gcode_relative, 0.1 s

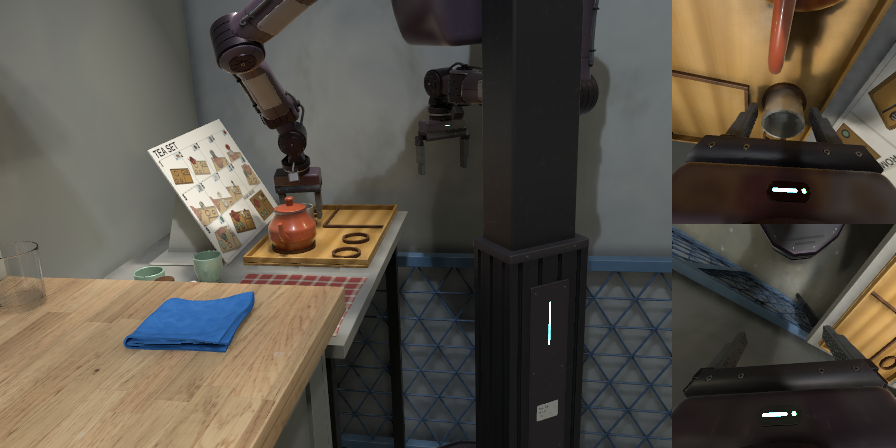R 421 -138 132, 0 0 -100, 0 100 0, 110. L 523 210 41, 22 -11 -97, 47 88 0, 74. Base. Camera -1028 701 515, 89 -33 -30, -37 -93 -7

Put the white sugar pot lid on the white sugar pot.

T2 G91 G1 X0.0 Y0.0 Z6.9
